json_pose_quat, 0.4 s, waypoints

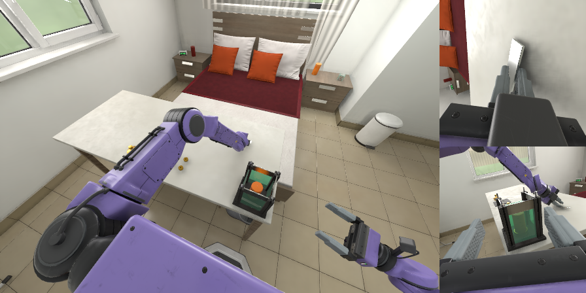R 356 -227 189, 28 96 4, 96 -28 0, 94. L 718 135 23, 71 2 -70, -70 -2 -71, 14. Base. Camera 120 30 689, 58 25 -77, 39 -92 0
{"right": {"position": [0.356, -0.227, 0.189], "rotation": [0.433, -0.554, -0.417, -0.575], "gripper": 0.094}, "left": {"position": [0.718, 0.135, 0.023], "rotation": [0.275, -0.662, 0.643, -0.268], "gripper": 0.014}, "base": [0.000, 0.000, 0.000]}

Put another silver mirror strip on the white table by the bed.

{"right": {"position": [0.356, -0.228, 0.189]}, "left": {"position": [0.695, 0.134, 0.023]}}
